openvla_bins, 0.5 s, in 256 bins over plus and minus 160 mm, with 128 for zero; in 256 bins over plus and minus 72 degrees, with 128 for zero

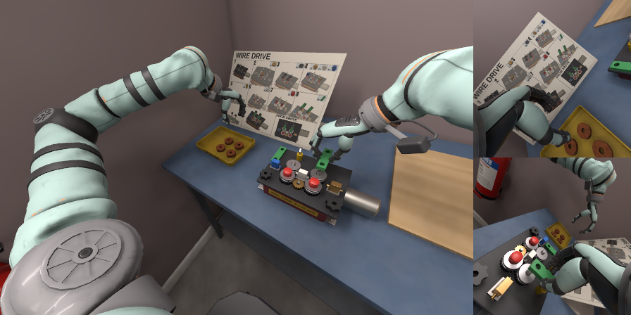R 212 -2 375, 13 70 70, -79 -35 50, 15, tips 13 26 105, 21 54 105, 5 54 105. L -7 -133 522, 13 70 70, -72 56 -42, 48, tips 13 -9 105, 20 -70 105, 5 -70 106. Base. Camera 415, -13 -70 -70

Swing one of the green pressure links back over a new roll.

129 132 133 128 128 128 2 128 128 128 128 128 128 128 128 128 128 128 128 128 128 128 155 128 128 128 128 128 128 128 128 128 128 128 128
